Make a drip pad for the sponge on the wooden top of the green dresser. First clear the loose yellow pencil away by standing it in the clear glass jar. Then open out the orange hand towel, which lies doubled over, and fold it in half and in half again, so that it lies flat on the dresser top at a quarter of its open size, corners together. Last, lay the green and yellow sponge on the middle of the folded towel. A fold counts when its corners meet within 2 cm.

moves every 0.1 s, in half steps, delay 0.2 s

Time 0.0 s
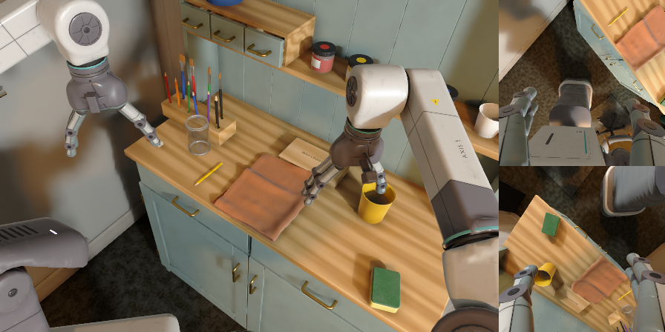C546 R549647375500600500401500486126t500425646i512574647m488574647e565611284 L439625384500600500599500514126t500575645i512426647m488426647e366597332

R499496496 L499498496
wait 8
R497498499
R497504499502496499500t500506500i500494500m500494500
R498512501503492497500t500512500i500489500m500489500
R499526503504482494500t500511500i500489500m500489500
R498538505508474493500t500509499i500490499m500490499
R497548508509470490500t500507500i500489500m500489500
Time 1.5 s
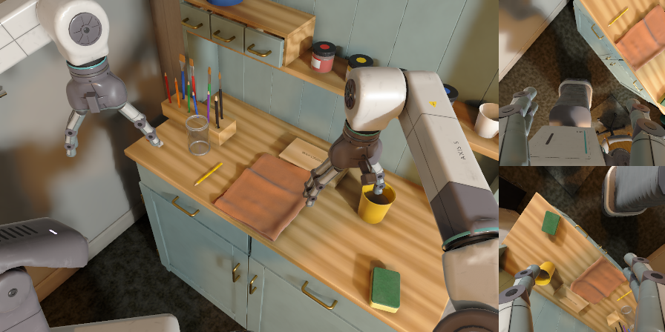C546 R549649375501600501402502482114t500434646i512565647m488565647e566612284 L439625384500600500599500514126t500575645i512426647m488426647e366597332

R499554507509468490500t500506500i500489500m500489500
R499556507509466490500t500506500i500488500m500488500
R499554507511466489500t500506500i500489498m500489498
R497554508511466489500t500507499i500489493m500489493
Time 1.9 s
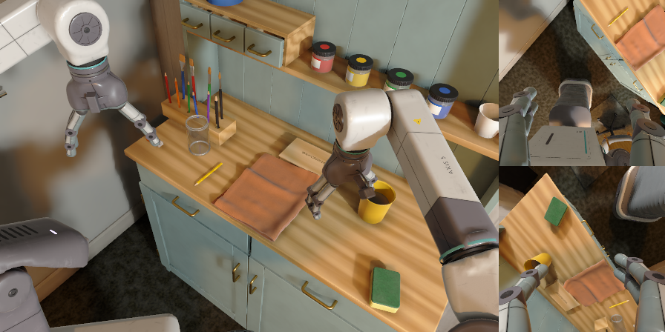C546 R549659377506600507407509463095t500442646i512554647m488554647e569617283 L439625384500600500599500514126t500575645i512426647m488426647e366597332

R497556508511464489500t500508500i500488487m500488487
R499554509509466490500t500509498i500488486m500488486
R499556509509466490500t500509494i500489490m500489490
R499554507509466490500t500509491i500489496m500489496
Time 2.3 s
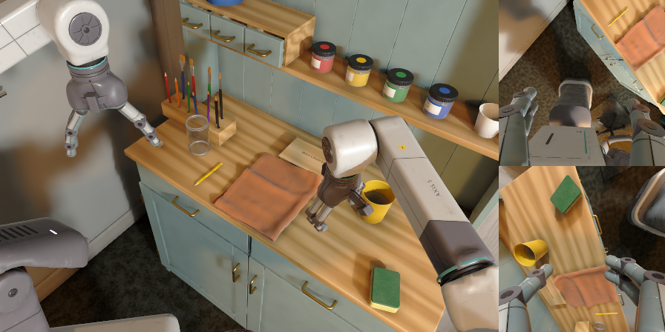C546 R549672380511598517421519442071t500450645i512538640m488538640e573623281 L439625384500600500599500514126t500575645i512426647m488426647e366597332

R499556507510466487500t500510488i500490499m500490499
R497554510511466489500t500511489i500489500m500489500
R496552512509466490500t500509493i500495500m500495500
R487544520505466491500t500507497i500495500m500495500
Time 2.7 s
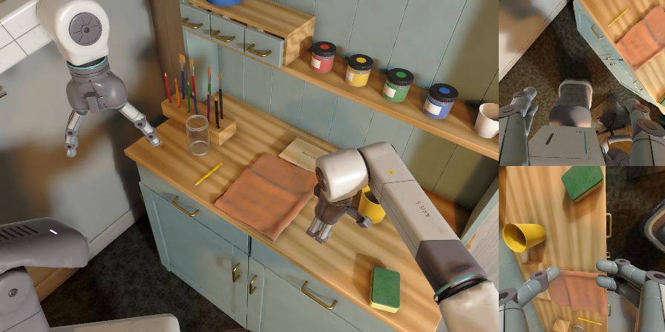C546 R549685382513596526440529425045t500463637i512525631m488525631e574628278 L439625384500600500599500514126t500575645i512426647m488426647e366597332

R472538533500466494500t500506500
R458528547494466496500t500505500
R450520559490466497500t500507500 L497498499
R444514564488466498500t500506500e529590620
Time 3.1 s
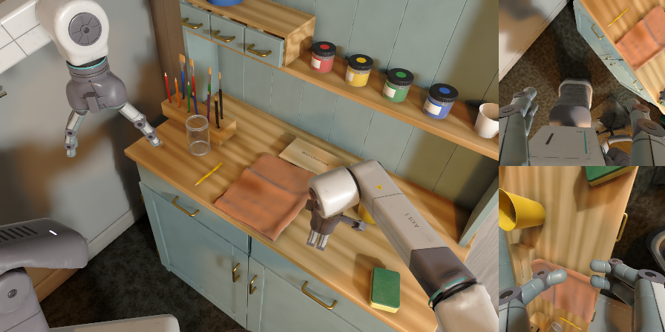C546 R545696389511594533466534412026t500474630i512517631m488517631e578634287 L439625384500600500599500514126t500575645i512426647m488426647e366597332

R441512562488466496500t500506500e519618628
R449512555490470497500t500502499i500498499m500498499
R457512548491474499500t500501500i500501500m500501500e486656609
R455508548493474499500t500501500i500501500m500501500e464636609
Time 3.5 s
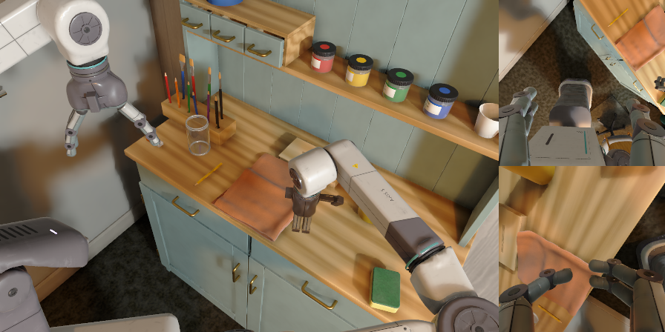C546 R534699401505596527488527405020t500480630i512517631m488517631e582649306 L439625384500600500599500514126t500575645i512426647m488426647e366597332

R445508556491470495500i500501500m500501500e447604614
R440514561488466496500
R435516565488464496500e434544604
R437514564490466496500e441514588
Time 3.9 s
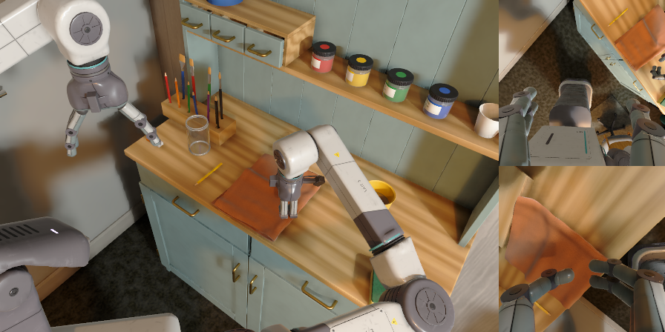C546 R525703413501598520508520402018t500482630i512517631m488517631e576676329 L439625384500600500599500514126t500575645i512426647m488426647e366597332

R440512565490466497500e440496582
R443512562488466498500e438486577
R441514562488466498500e433484574
R439516563490466497500e429480570
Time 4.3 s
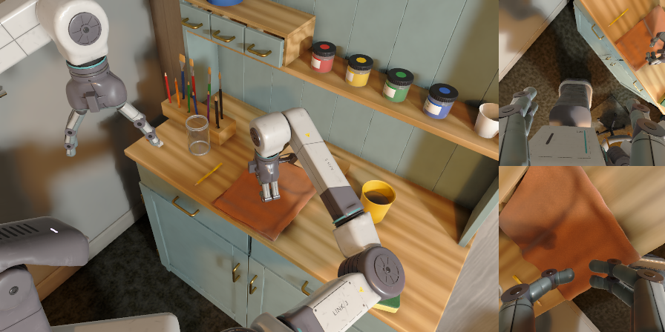C546 R510707429499600509537509407018t500482630i512517630m488517630e559681353 L439625384500600500599500514126t500575645i512426647m488426647e366597332

R437518568492466497500e420480569
R438514570495468498500
R431520575497468499500
R431520575501470502500
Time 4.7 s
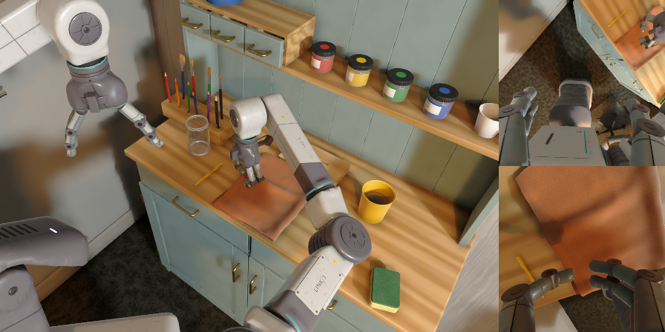C546 R497711443500600500559500419018t500482630i512517630m488517630e543676367 L439625384500600500599500514126t500575645i512426647m488426647e366597332

R436520571503472501500
R446516558504476500500
R463510536504484500500
R480506519502492499500
